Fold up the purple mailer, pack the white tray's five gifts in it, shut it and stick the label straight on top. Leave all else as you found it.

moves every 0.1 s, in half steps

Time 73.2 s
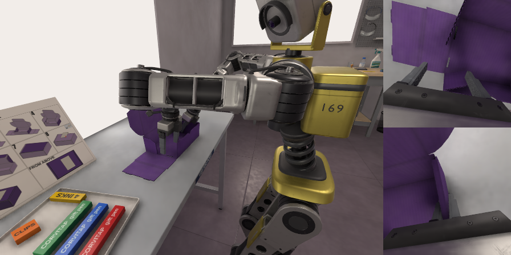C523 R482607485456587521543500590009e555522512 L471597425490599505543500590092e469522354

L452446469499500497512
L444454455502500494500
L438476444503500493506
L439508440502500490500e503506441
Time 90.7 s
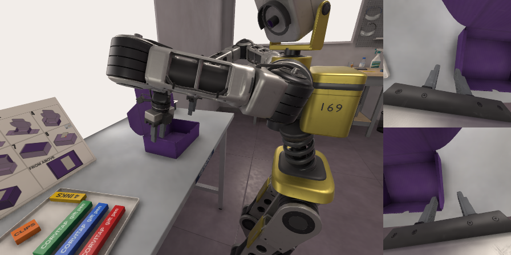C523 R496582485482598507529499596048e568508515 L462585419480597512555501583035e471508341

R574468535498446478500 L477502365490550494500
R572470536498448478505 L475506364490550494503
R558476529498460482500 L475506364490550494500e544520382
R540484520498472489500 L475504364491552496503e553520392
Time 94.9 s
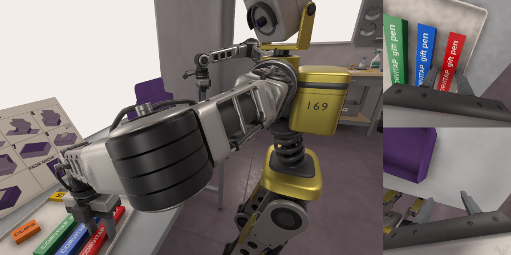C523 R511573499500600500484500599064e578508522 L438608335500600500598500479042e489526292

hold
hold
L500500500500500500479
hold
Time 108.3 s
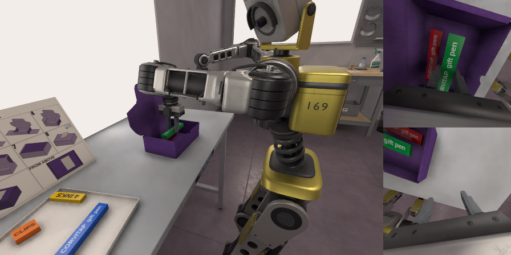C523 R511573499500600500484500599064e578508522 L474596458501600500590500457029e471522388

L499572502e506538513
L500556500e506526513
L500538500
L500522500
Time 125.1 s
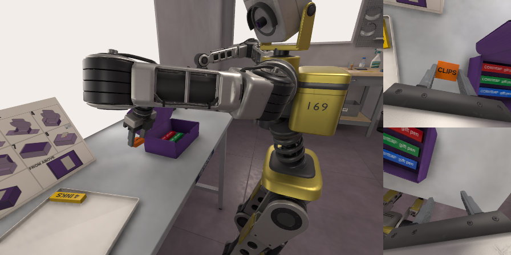C523 R511573499500600500484500599064e578508522 L445584414467593518550500587048e464514332

L581498606501496498500e484486614
L579498606500496500500
L579498606502494501500
L581500606
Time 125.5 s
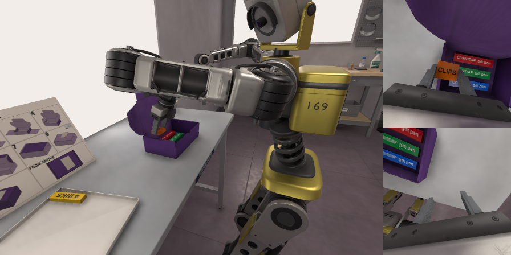C523 R511573499500600500484500599064e578508522 L463583438467593517546500589048e463513358

L579500606500496500500e525504623
L580500604500496500500e539498622
L577498600502496501500
L560498577
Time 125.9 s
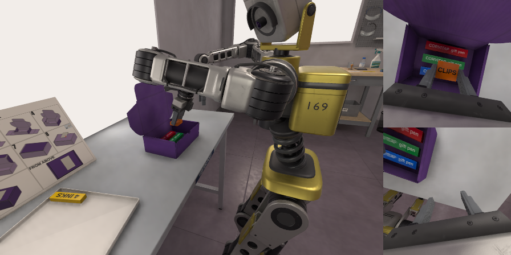C523 R511573499500600500484500599064e578508522 L480583460466593516544500590048e470514384

L540500552500498500500
L518500524
hold
hold
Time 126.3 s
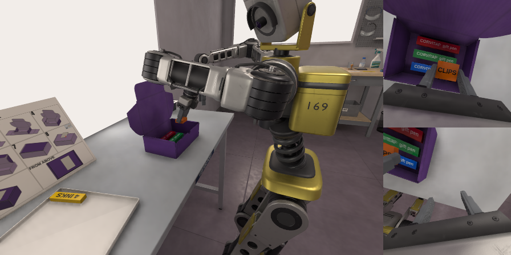C523 R511573499500600500484500599064e578508522 L483583465466593516543500590048e474515392

hold
L499510502
L499522502
L500542500
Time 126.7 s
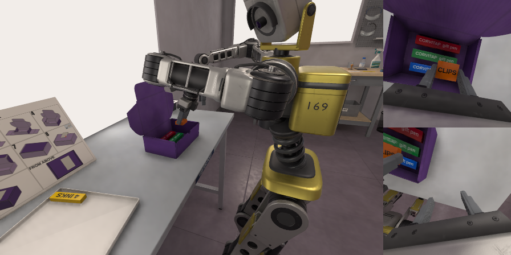C523 R511573499500600500484500599064e578508522 L483587465466593516543500590048e474516392

L500556500
L500562500e502532507
L499560502e503530508
L500546500e502524505
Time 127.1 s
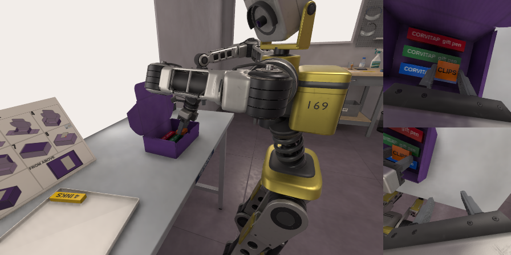C523 R511573499500600500484500599064e578507522 L483600465466593516543501590048e475523394

L502530501e502516501
L502518501e501510503
L500510500500500500514e502504501
L500504500500500500509
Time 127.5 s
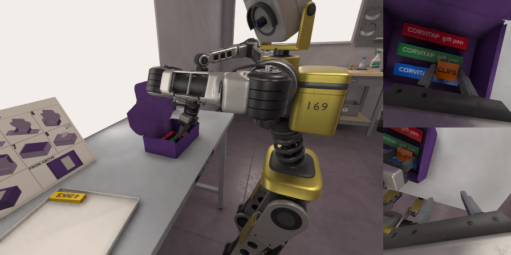C523 R511573499500600500484500599064e578508522 L483603465466593516543500590062e475526395

hold
hold
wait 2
L498480499
L498454499
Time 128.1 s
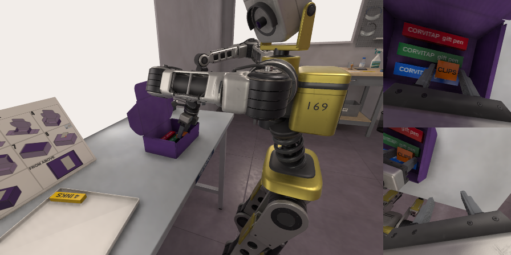C523 R511573499500600500484500599064e578508522 L483602465466593516543501590057e475525394

L499424497
L492410488501500498503e490444477
L465432457499496497500
L439466421499492497496
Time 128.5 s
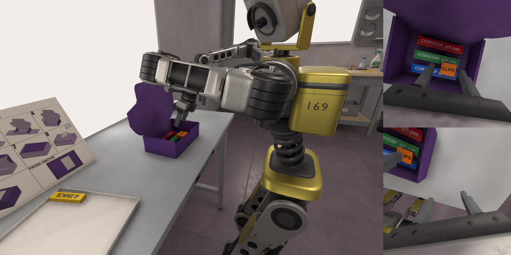C523 R511573499500600500484500599064e578508522 L480586461466593515542500591060e472515388

L423488400500492496500
L417496393498492495497e460490386
L417498393498490495500e471492386
L417498393498490495500e482494386
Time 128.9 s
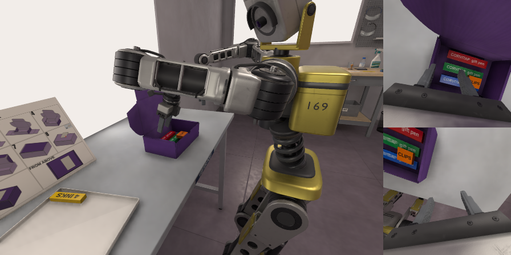C523 R511573499500600500484500599064e578508522 L463584438469594513536499593054e463513363

L418498391496492494500
L418496391496492494500
L414496394497490497500
L413498398497490497497e513504411
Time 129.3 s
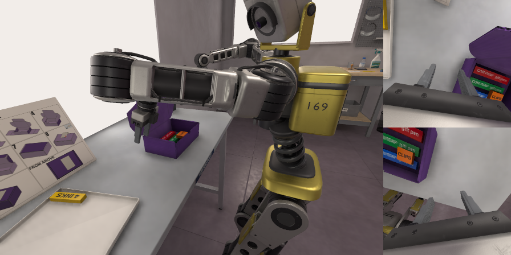C523 R511573499500600500484500599064e578508522 L444583414472595509530500596054e463514339

L410502401498490495507e516504425
L403502407498490495500e516510437
L399504412498492495500e512510458
L398504415500492496500
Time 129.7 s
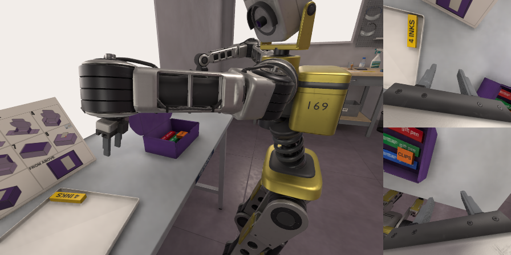C523 R511573499500600500484500599064e578508522 L423583394475597506523500597051e466516326

L395506417500490496500
L394508418498490495496
L397510422499492497500
L407518430499494497500
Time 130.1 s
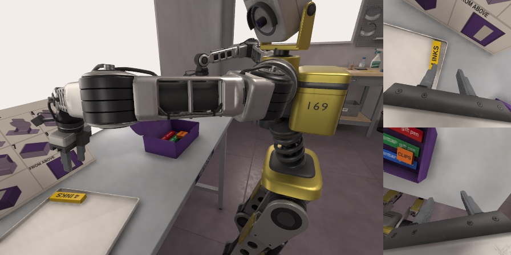C523 R511573499500600500484500599064e578508522 L401585375478598504516499599047e466520326

L433540451499494497500e488524536
L461560472e490526531
L483544489
hold
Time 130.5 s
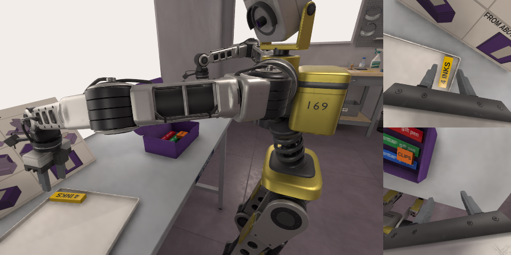C523 R510573499500600500484500599064e578508522 L390594367480598503513500599047e463525332

hold
hold
hold
hold
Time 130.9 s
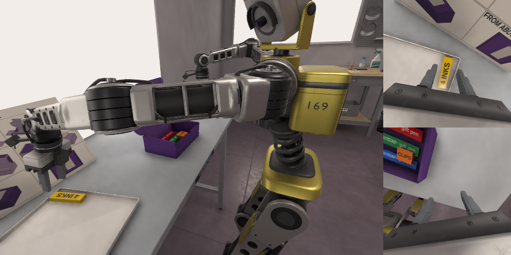C523 R511573499500600500484500599064e578508522 L391594368479598503514500599047e463525332

L511510500500500500496
L520522499500500500490
L527534496
L529542496
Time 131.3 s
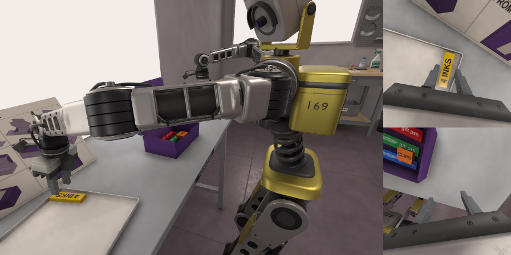C523 R511573499500600500484500599064e578508522 L395600367479598503514500599037e464526329

L520546499
L506546500
L502530501
L500514500
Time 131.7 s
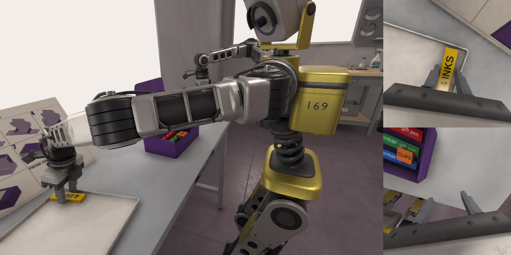C523 R511573499500600500484500599064e578508522 L397608367480598503514500599037e465530328

hold
hold
hold
L500500500500500500483
hold
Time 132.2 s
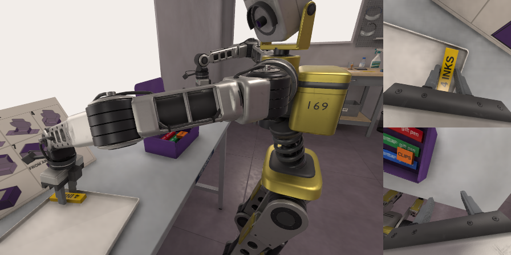C523 R511573499500600500484500599064e578508522 L397608367479598503514500599027e465530328

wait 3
L500500500500500500490
hold
hold
L500482500
L500458500
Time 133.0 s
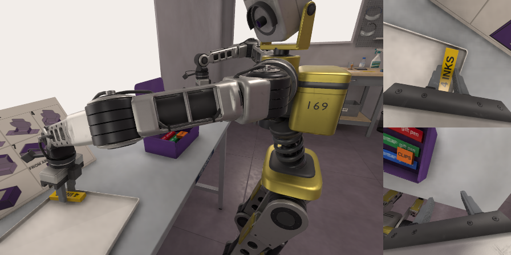C523 R511573499500600500484500599064e578508522 L397606367479598503514500599026e465530328

L502426501
L507408505e506456483
L522412515500502500500e506454483
L544434530498504499500
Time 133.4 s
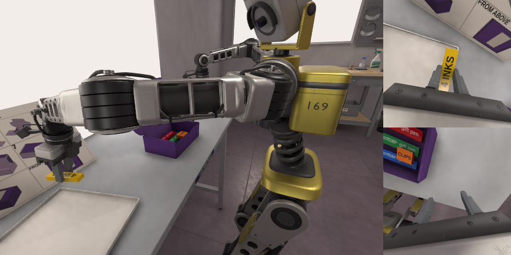C523 R511573499500600500484500599064e578508522 L400588370479598503515500599026e466521324

L569462548498506499500
L591480565500508500500
L600492573500510500500
L604496575501510498500e500484504
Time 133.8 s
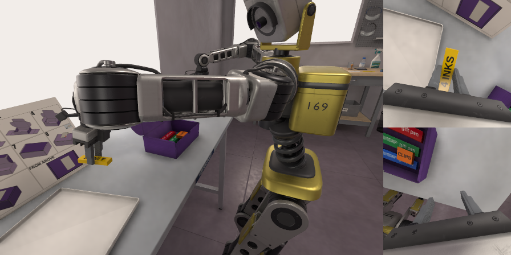C523 R511573499500600500484500599064e578508522 L420583384479598504521500598026e468518320

L603496576501512498500
L602496580501512498500
L595498586501510498500
L587500591500510500500e480488569
